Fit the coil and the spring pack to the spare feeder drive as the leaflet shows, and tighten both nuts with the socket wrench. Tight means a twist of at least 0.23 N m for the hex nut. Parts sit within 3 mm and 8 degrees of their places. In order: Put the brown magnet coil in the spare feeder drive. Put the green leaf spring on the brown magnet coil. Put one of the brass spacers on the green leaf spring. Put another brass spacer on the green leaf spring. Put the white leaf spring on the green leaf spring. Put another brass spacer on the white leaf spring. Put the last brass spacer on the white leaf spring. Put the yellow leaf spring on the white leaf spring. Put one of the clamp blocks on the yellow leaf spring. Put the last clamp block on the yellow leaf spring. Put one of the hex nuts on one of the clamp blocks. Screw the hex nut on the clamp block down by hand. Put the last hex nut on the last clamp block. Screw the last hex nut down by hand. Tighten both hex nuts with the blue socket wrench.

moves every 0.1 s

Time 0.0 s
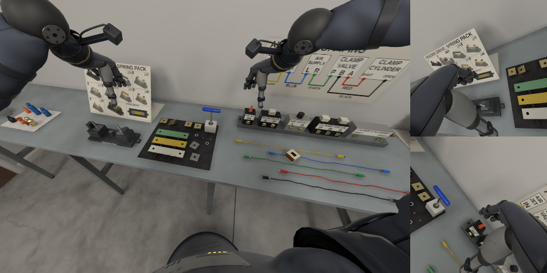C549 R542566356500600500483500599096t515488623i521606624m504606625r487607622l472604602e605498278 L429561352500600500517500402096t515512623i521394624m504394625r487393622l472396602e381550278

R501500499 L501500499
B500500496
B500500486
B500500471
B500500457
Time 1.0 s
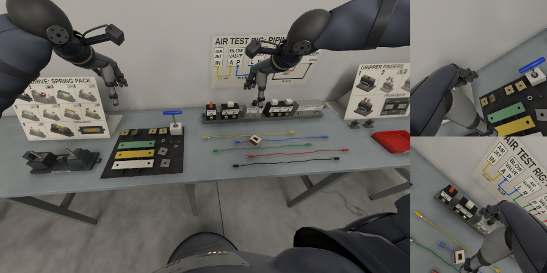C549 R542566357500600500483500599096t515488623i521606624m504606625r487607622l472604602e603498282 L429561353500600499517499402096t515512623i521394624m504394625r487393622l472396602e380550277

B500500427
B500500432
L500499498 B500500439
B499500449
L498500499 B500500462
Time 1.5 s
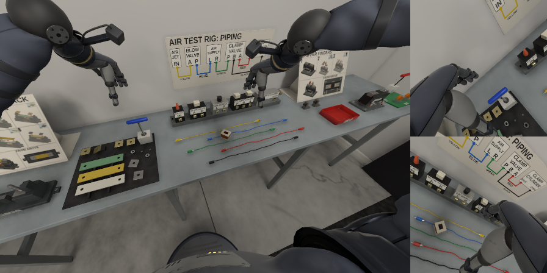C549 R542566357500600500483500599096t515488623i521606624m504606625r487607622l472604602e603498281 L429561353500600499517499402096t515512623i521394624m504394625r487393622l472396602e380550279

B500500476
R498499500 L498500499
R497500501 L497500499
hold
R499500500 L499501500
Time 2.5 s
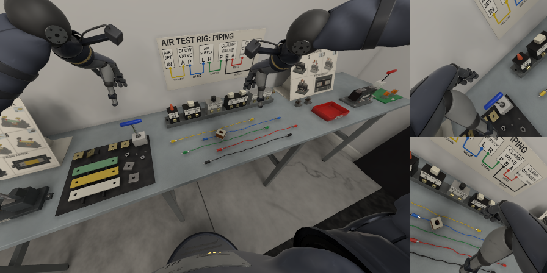C549 R542566357500600500483500599096t515488623i521606624m504606625r487607622l472604602e604498280 L429561353500600500517500402096t515512623i521394624m504394625r487393622l472396602e381551280

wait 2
Li499500500m500507500r500502500
Li497500500m500533494r500520501l501508504
Li495500500m501556473r501552487l503537506
Li495500500m502552457r502563458l507561486
Lm502529460r502543447l506555457
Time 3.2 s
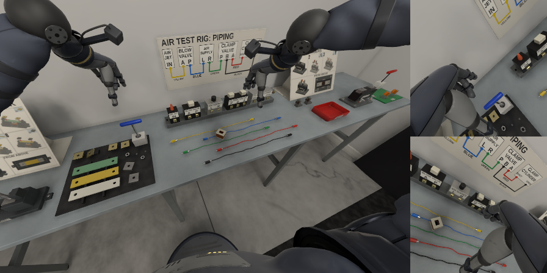C549 R542566357500600500483500599096t515488623i521606624m504606625r487607622l472604602e604498280 L429561353500600500517500402075t515512623i517395624m505448601r488445608l474434608e381551280

Lr502515460l505527453
Lm501503491r501502486
Lm500500494r500500498l500499491
Lm500500496r500500497l500500497
R502500499 L502501500t500495502i500511502
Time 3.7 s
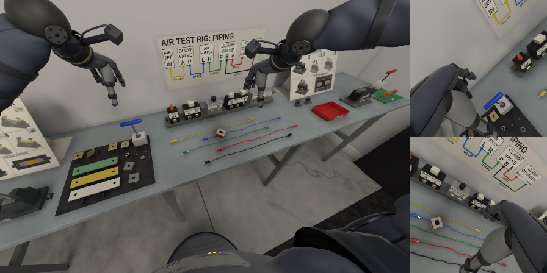C549 R542566357500600500483500599096t515488623i521606624m504606625r487607622l472604602e604498280 L429561353500600500517500402071t515512623i515395624m506457576r490460570l479461561e381551280

R507500498 L507505502500502500500t500488502i500517502
R516500496 L515510503500504500500t500489501i500516501
R528499494 L526515506500505500500t500488500i500511500
R538500492 L535520508500507500500t500491500i500504500
R544500490 L540525509500509500500t500489500i500505500
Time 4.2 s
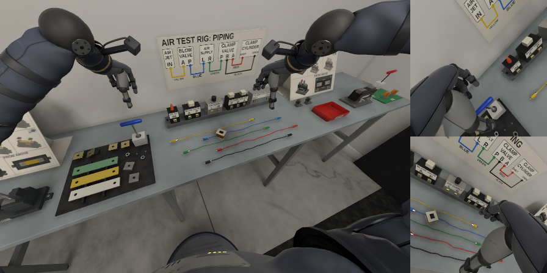C549 R553566355500600500483500599096t515488623i521606624m504606625r487607622l472604602e614504274 L439567355500600499510499400046t515497625i515414626m506457575r490460567l478461560e385554285

R545500490 L542527510500509500500t500494500i500508500m500500499r500500499
R542500490 L542527510500509500500t500501500i500500499m500500499
R536500491 L542527510501509500500t500501500i500501500m500500499e521511516
R526500494 L542527510501509500500t500483498i501515498m500500499r500500498l501500499e523510516
R517500496 L542527511500509499500t500497499i500501500m500500501r500500501l501500500e525511516
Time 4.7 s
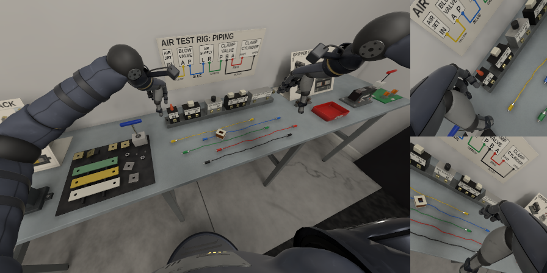C549 R573566350499600500483500598096t515488623i521606624m504606625r487607622l472604602e627520263 L462582361499600500493500400036t515489625i515421625m506456573r490460566l479461559e396560294

L542527511500510499500t500499500i500497500m500500501r500500501
L541527510501510500500r500500501l500500501
L541527509501509500500
L542527510501509499500
L542527510500509499500
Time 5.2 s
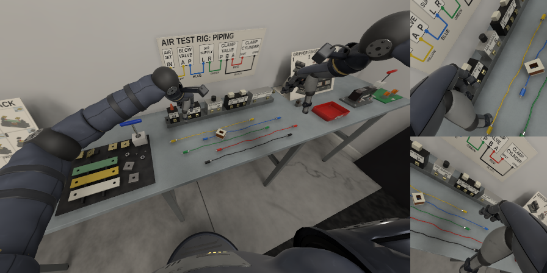C549 R575566350500600500483500599096t515488623i521606624m504606625r487607622l472604602e629522262 L482595365500600499477499403036t515488625i515418625m506456574r490460566l479461560e412567301

R501500500 L542527510500509500500
L542527510501509500500e533507509
L542527510501509500500
L542526510501509500500
L541526510501509499500
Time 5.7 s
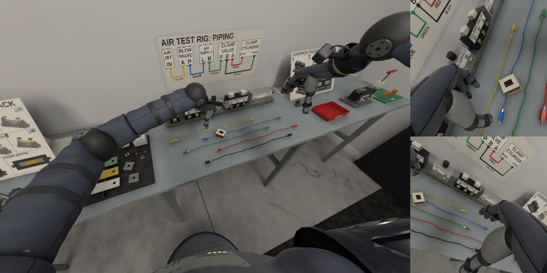C549 R575566350500600500483500599096t515488623i521606624m504606625r487607622l472604602e629522262 L508611371499600499459499409036t515489625i515418625m506456574r490460566l479461560e431572305

L536524509501509499500e531498504
L529521507501507500500e526490504
L517517505501504500500e517492503
L507514502e508498501
L501507501e502501500
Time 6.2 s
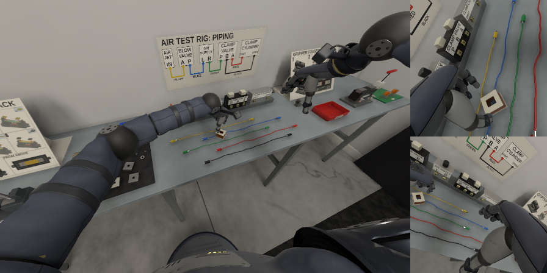C549 R575566350500600500483500599096t515488623i521606624m504606625r487607622l472604602e628522262 L521622375499600500450500414036t515489625i515418625m506456574r490460566l479461560e443570307

hold
hold
hold
L500506500
L500513501
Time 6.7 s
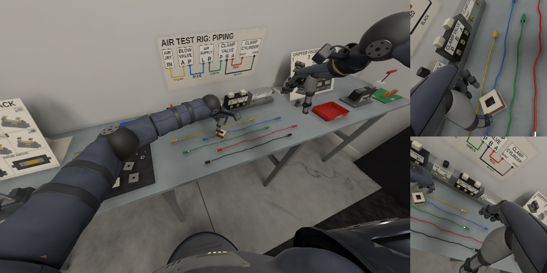C549 R575566350500600500483500599096t515488623i521606624m504606625r487607622l472604602e628522262 L521623375500600500450500414036t515489625i515418625m506456574r490460566l479461560e443571306

L501519500
L501520500
L500517500
L500511500
L500506499
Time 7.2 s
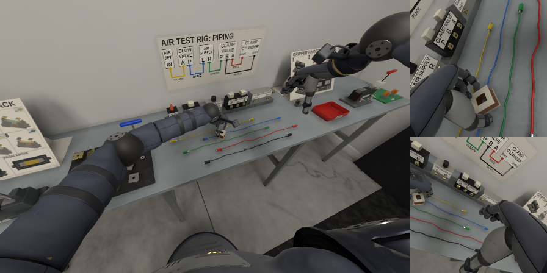C549 R575566350500600500483500599096t515488623i521606624m504606625r487607622l472604602e628522262 L521632375500600500450500414036t515489625i515418625m506456574r490460566l479461560e445576305

hold
hold
Lt500495500i500504500
Lt500494500i500505500
Li500505500
Lt500496500i500505500
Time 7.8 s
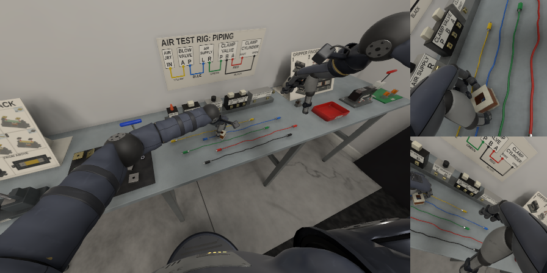C549 R575566350500600500483500599096t515488623i521606624m504606625r487607622l472604602e629522262 L521633375500600500450500414029t515484625i515422625m506456574r490460566l479461560e445576305

Lt500496500i500504500
Lt500496500i500505500
Lt500496500i500504500
Lt500495500i500504500
Lt500497500i500502500
Lt500492498i500507498m500500498r500500498l500500498
Lt500487497i501513497m500500497r500500497
Lt501486497i502514497m500500497r500500497l501500497
Lt501485497i502514497m500500497r500500497l501499497
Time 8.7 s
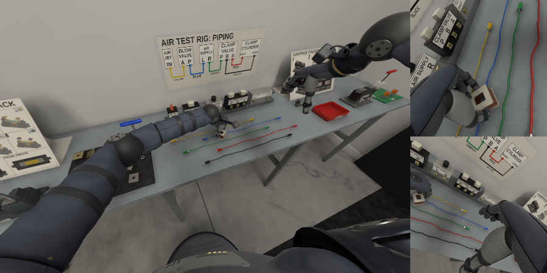C549 R575566350500600500483500599096t515488623i521606624m504606625r487607622l472604602e629522262 L521633375500600500450500414021t515478624i515428625m506456572r490460564l479461558e445576305

Lm500500497r500500497
Lm500500497r500500497l500500498
L500499500m500500497r500500497l500500498
hold
Lm500500497r500499497l500499498
hold
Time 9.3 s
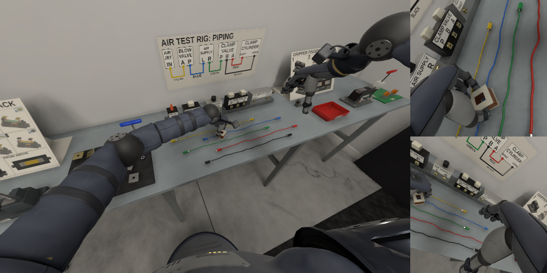C549 R575566350500600500483500599096t515488623i521606624m504606625r487607622l472604602e629522262 L521633375500600500450500414021t515478624i515428625m506456567r490460559l479460554e445576305

Lm500500497l500499498
Lm500499498r499499498l500499498
hold
hold
Lm500499499r500498499
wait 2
R499498500 L500496500
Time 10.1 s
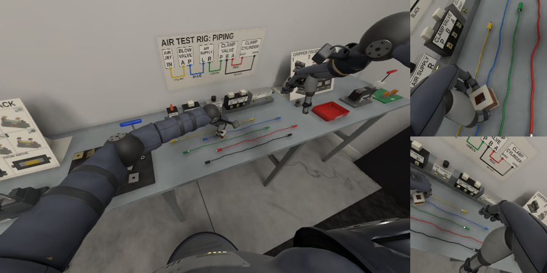C549 R575566350500600500483500599096t515488623i521606624m504606625r487607622l472604602e629522262 L521633375500600500450500414021t515478624i515428625m506455563r490457556l478459551e445576305

R499491500e500491500 L500490500e499490501
R500482499e500483500 L499482500e499482501
R500475499e500478499 L499475500e499477500
R500474499e499477500 L500472499e499477501
R500478499e500479500 L500476499e499479500
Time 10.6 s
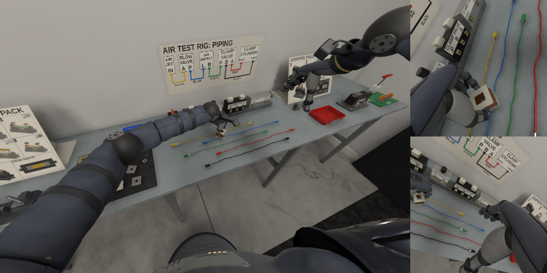C549 R575564350500600500483500598096t515488623i521606624m504606625r487607622l472604602e628522262 L521630375500600500450500414021t515478624i515428625m506455563r490457556l478459551e444576306

R500480500e500479500 L500478500e500479500
R500481500e500480500 L500481500e500479500
R500486500e501483501 L500485499e501482499
Le501491499
hold
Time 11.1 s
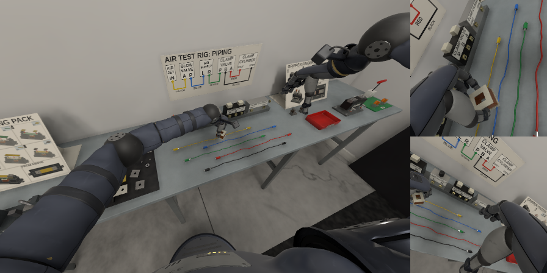C549 R575567350500600500483500599096t515488623i521606624m504606625r487607622l472604602e629522262 L521633375500600500450500414021t515478624i515428625m506455563r490457556l478459551e445576305

hold
L500498501
hold
L499496499
L498489498
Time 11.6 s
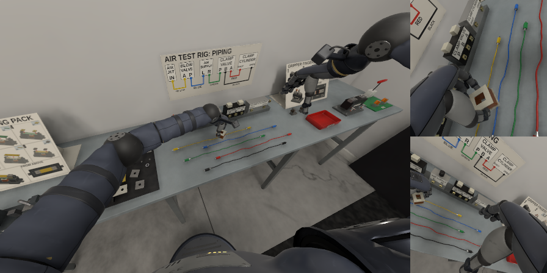C549 R575567350500600500483500599096t515488623i521606624m504606625r487607622l472604602e629522262 L521632374500600500450500414021t515478624i515428625m506455563r490457556l478459551e444576305

L492484497500499500500
L480486493500498500500
R499499499 L467490488500496500500
L456493484500495499500e452498495
L450494481499495499500e447498490
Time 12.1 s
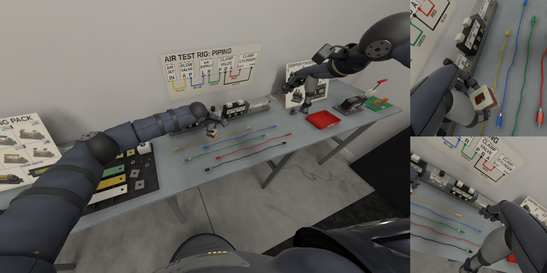C549 R575566350500600500483500599096t515488623i521606624m504606625r487607622l472604602e629522261 L505626369500600501455501411021t515478624i515428625m506455563r490457556l478459551e429574304

L448495480499495500500e448498486
L449495480499495500500e451498483
L448495481499494500500e452497480
L448495481499494500500e454497477
L448495481500495501500e456496474
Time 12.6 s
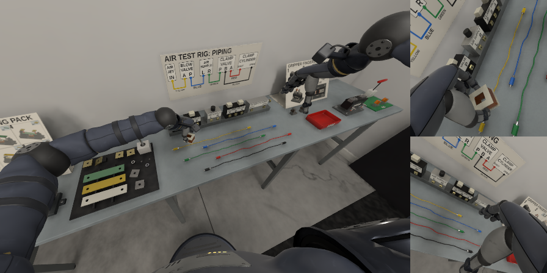C549 R575566350500600500483500599096t515488623i521606624m504606625r487607622l472604602e628522261 L478624359500600500465501406021t515478624i515428625m506455563r490457556l478459551e402573295

L448495480500495500500e458495471
L448495480499494500500e461495469
L448495481499494500500e463493467
L449495481499495500500e465491465
L449495481499495500500
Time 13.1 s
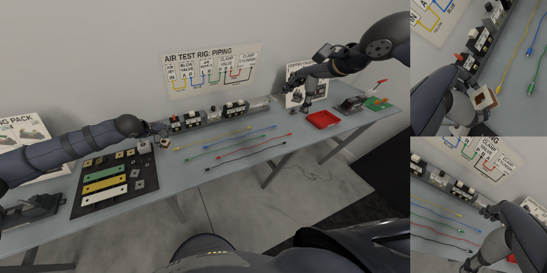C549 R575566350500600500483500599096t515488623i521606624m504606625r487607622l472604602e629522261 L450621349501600500474501403021t515478624i515428625m506455563r490457556l478459551e381570277

L449495480499495500500
L448496480500495501500
L449495481500495501500
L449495481499494500500
L449495481499494500500e482487457
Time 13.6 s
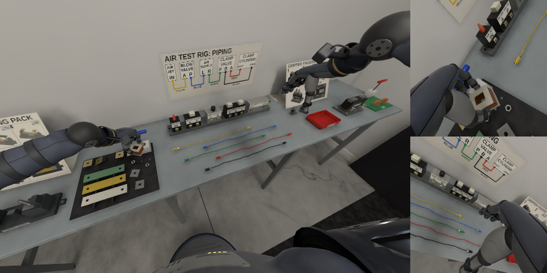C549 R575566350500600500483500599096t515488623i521606624m504606625r487607622l472604602e629522262 L422619339500600500484500401021t515478624i515428625m506455563r490457556l478459551e367565255

L449495481500495500500e485485457
L449494481500495500500e489487459
L449495481500494500500e492487461
L451495482500495500500e495489464
L457496484500496500500
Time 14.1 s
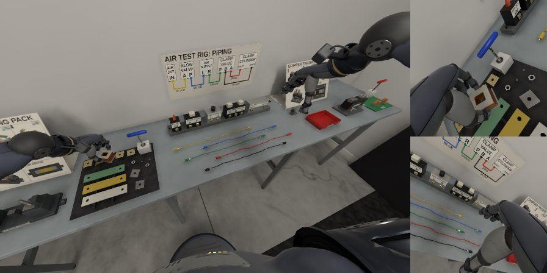C549 R575566350500600500483500599096t515488623i521606624m504606625r487607622l472604602e629522262 L395617329501600500494500400021t515478624i515428625m506455563r490457556l478459551e361559233

L469497488499496500500
L481497493
L491498497
hold
Lt502485496
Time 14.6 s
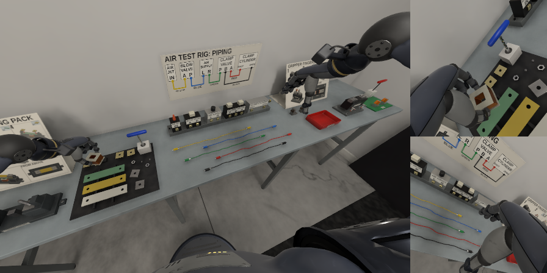C549 R575566350500600500483500599096t515488623i521606624m504606625r487607622l472604602e629522262 L387617326501600500497500400021t515478624i515428625m506455563r490457556l478459551e360557226

hold
hold
hold
B500500503
B500500510
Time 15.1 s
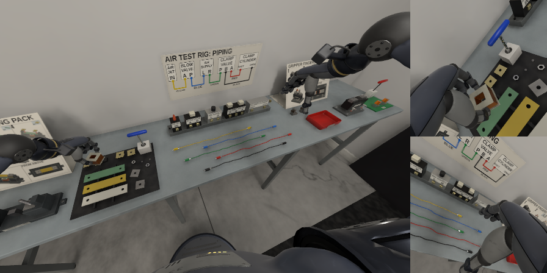C549 R575566350500600500483500599096t515488623i521606624m504606625r487607622l472604602e629522262 L388617326501600499497499400021t516478624i515428625m506455563r490457556l478459551e360557227

B500500519
B500500528
L499499499 B500500536
R498500500 L499499499501499500500 B500500544
L499499499 B500500552
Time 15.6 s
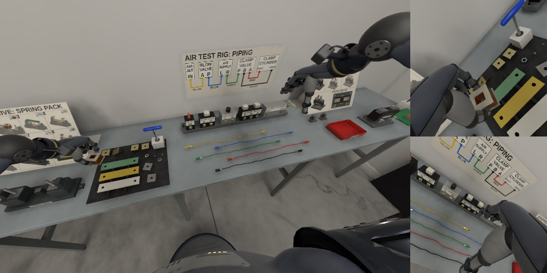C549 R575567350500600500483500599096t515488623i521606624m504606625r487607622l472604602e629522259 L387617326501600500497500400021t516478624i515428625m506455563r490457556l478459551e361557229

B500500559
B500500564
L500499499 B500500569
R500499500 B500500574
L500499499 B500500578
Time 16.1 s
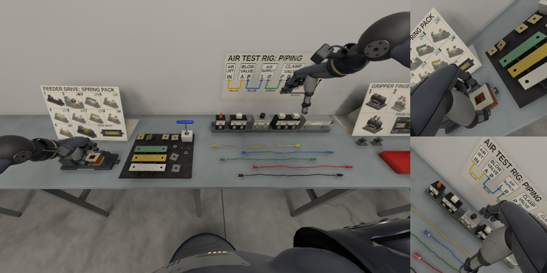C549 R575566350500600500483500599096t515488623i521606624m504606625r487607622l472604602e629521258 L387617326501600500497500400021t516478624i515428625m506455563r490457556l478459551e361557230

B500500581
B500500583
R500500499 L500499499 B500500584
B500500583
B500500581
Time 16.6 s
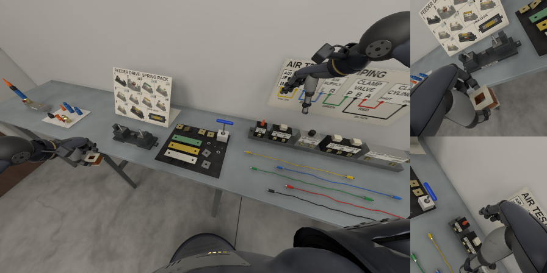C549 R575566349500600499483501599096t515488623i521606624m504606625r487607622l472604602e630522256 L387617324501600500497500400021t516478624i515428625m506455563r490457556l478459551e361557227

B500500579
Lt500486497 B500500576
B500500572
B500500567
B500500561
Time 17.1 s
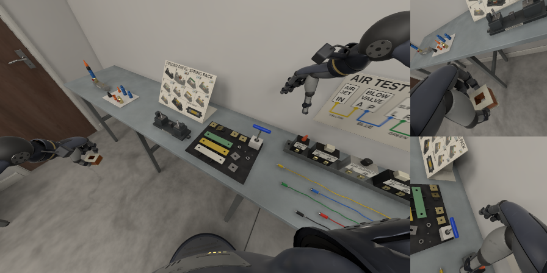C549 R575566349500600500483500599096t515488623i521606624m504606625r487607622l472604602e629522260 L387617324501600500497500400021t515478624i515428625m506455563r490457556l478459551e361557223

B500500554
R502500497 B500500547
L502499500 B500500540
R503501498 B500500531
B500500522
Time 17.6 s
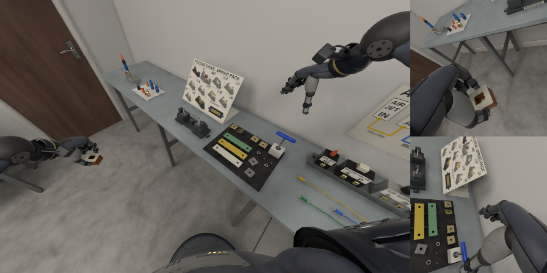C549 R575566349500600500483500599096t515488623i521606624m504606625r487607622l472604602e630522259 L388617325501600500497500400021t515478624i515428625m506455563r490457556l478459551e361557225

L502499499 B500500514
R503500498 L502499500 B501500505
B509500500
B524500497
L501501504499501500500 B539500497
